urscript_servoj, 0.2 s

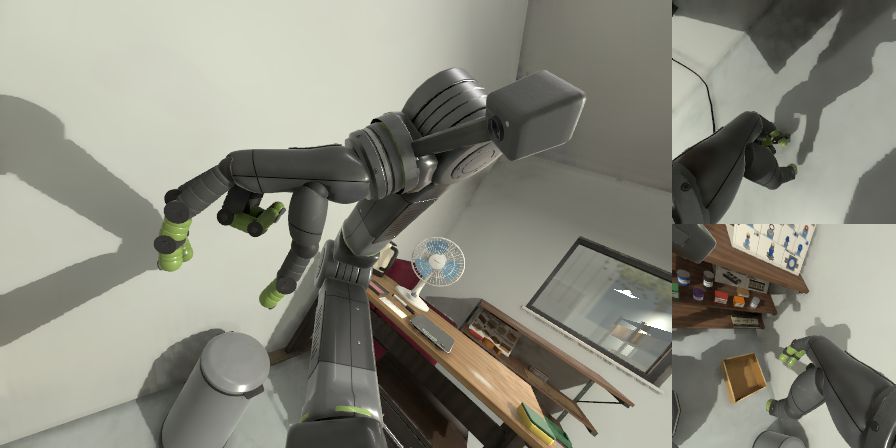R joints 168 65 -58 118 122 -116 54, 350 -259 966, 0 0 -100, 97 25 0, 62, tips 15 8 124, 24 85 125, 6 86 125, -10 40 66, -21 39 60. L joints 15 12 -4 41 -43 -18 105, 247 374 21, -11 -17 -98, -55 -81 20, 18, tips 15 -24 124, 15 -71 126, 6 -43 74, -10 -40 66, -21 -39 60. Torso joints 5. Base. Head -84 5. Camera 287 -92 1067, 5 -99 -13, -85 -11 51
servoj([2.9331, 1.1277, -1.0162, 2.0619, 2.1240, -2.0162, 0.9365]) # right
rq_move(90) # right
set_thumb([0.015, 0.008, 0.124]) # right
set_index([0.024, 0.085, 0.125]) # right
set_middle([0.006, 0.086, 0.125]) # right
set_ring([-0.010, 0.040, 0.066]) # right
set_little([-0.021, 0.039, 0.060]) # right
servoj([0.2638, 0.2172, -0.0746, 0.7213, -0.7446, -0.3097, 1.8320]) # left
rq_move(208) # left
set_thumb([0.015, -0.024, 0.124]) # left
set_index([0.015, -0.071, 0.126]) # left
set_middle([0.006, -0.043, 0.074]) # left
set_ring([-0.010, -0.040, 0.066]) # left
set_little([-0.021, -0.039, 0.060]) # left
set_torso([0.005])
set_base([0.000, 0.000, 0.0000])
set_head([-1.4639, 0.0870])

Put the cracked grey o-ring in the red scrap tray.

rq_move(88) # right
set_thumb([0.015, 0.007, 0.124]) # right
servoj([0.2745, 0.2239, -0.0794, 0.7094, -0.7268, -0.3060, 1.8212]) # left
rq_move(238) # left
set_thumb([0.016, -0.033, 0.122]) # left
set_index([0.016, -0.060, 0.124]) # left
set_middle([0.006, -0.043, 0.071]) # left
set_ring([-0.010, -0.040, 0.063]) # left
set_little([-0.021, -0.039, 0.057]) # left
set_base([0.000, 0.000, -0.0001])
